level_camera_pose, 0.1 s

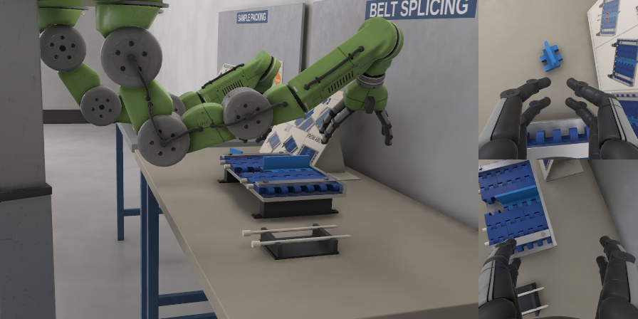R 280 218 1243, -1 87 50, 100 -1 4, 126, tips 18 -74 147, 18 74 147, -18 74 147, -18 -74 147. L 48 306 1675, -10 87 49, 98 1 19, 24, tips 18 20 146, 18 -19 146, -18 -20 147, -18 20 147. Base. Camera 427, 1 22 97, 100 -4 0
R570554561499587550600499504126t500500500i500500500m500500500r500500500 L512577669490587549598501519024t500500500i500500500m500500500r500500500 B500500500

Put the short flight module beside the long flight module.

L510578675483587547594500534024i500499500r500501500
